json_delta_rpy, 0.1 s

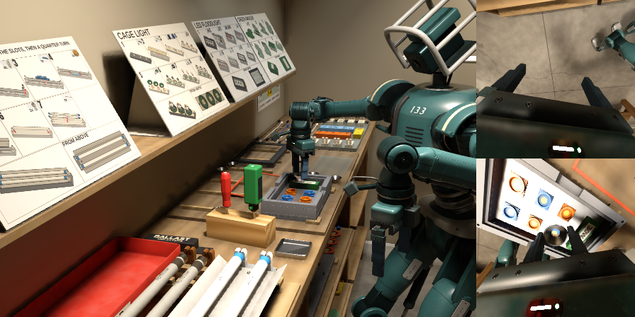R 369 -228 113, 0 0 -100, 22 -98 0, 45. L 405 517 182, -1 0 -100, -75 -66 0, 110. Base. Camera 854 1396 675, -16 -94 -29, -98 18 -2

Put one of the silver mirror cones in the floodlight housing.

{"right": {"position": {"x": 6.4, "y": 25.1, "z": -3.5}, "rotation": {"roll": -0.1, "pitch": -0.2, "yaw": 1.7}, "grip": 0.32}}
